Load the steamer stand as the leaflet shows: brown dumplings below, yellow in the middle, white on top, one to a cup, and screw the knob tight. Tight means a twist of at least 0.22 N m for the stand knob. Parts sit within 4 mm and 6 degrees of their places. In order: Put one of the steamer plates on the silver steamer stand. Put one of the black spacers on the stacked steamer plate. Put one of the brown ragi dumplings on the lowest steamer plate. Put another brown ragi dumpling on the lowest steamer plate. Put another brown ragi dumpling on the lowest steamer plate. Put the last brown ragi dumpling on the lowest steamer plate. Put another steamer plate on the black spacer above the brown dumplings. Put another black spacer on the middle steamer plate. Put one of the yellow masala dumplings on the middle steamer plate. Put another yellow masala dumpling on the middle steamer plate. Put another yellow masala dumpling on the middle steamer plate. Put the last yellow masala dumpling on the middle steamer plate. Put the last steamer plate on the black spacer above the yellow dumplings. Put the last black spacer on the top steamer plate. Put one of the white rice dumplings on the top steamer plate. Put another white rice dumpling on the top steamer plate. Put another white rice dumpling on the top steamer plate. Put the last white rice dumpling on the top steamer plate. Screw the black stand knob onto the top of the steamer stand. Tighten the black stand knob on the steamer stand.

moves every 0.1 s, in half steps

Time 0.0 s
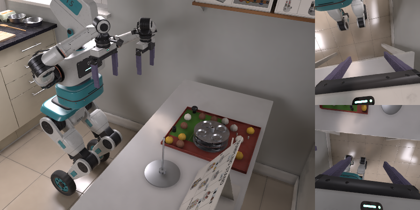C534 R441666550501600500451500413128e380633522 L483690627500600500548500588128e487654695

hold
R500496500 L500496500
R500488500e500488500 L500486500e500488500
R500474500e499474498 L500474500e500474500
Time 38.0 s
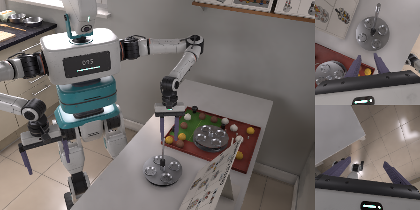C534 R398705448501600500411501455128e325623462 L516716503501598480400500494049e546633584

L526510540517532500500
L527514537519532499500e498494501
L527518535519530496500
L528520532518530494500
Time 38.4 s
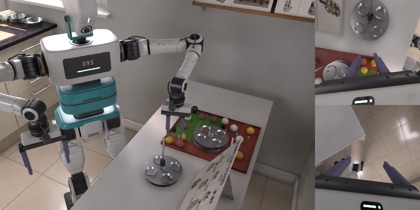C534 R398705448501600500411501455128e325624463 L522719511498600493402500518049e545633586

L526522533518530494500
L527526530516528496500
L527526527515528494500
L522524524515524494500
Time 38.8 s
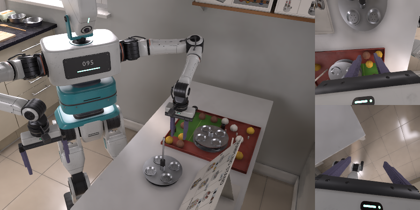C534 R398705448501600500411501455128e325624463 L528724518502600506408500539049e546634584

L516518518513520493500
L511514512506514495500
L507508507505510496500
L504504505
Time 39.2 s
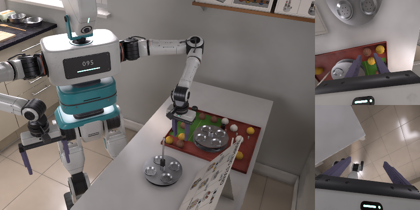C534 R398705448501600500411500455128e325624463 L531727521506599512413500550049e546634581

hold
hold
hold
L499510498
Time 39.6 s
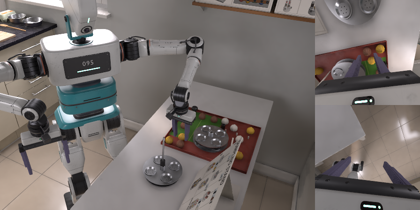C534 R398705448501600500411500455128e325624463 L531728521507599512413500550049e546634581

L499522498
L500530497
L500532497
L500530500
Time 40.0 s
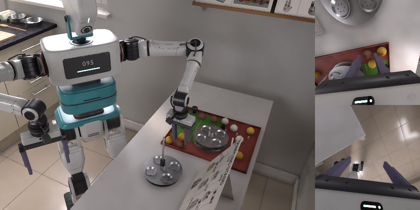C534 R398705448501600500411500455128e325624463 L531734521507599513413500550049e545636579

L498526501
L500522500
L500518500e500500493
L499512498
